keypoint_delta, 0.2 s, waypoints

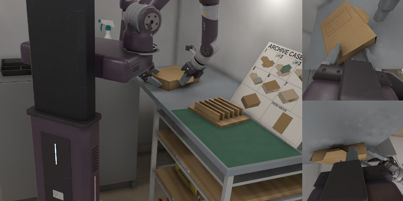R 171 502 1477, -39 82 42, -73 0 -68, 0. L 55 505 1529, 66 60 46, 15 50 -85, 73. Base. Camera 552, 2 38 93, 100 -5 0

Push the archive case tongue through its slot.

R534500527502500503496500496 L500501501499499502500505495 B500500500
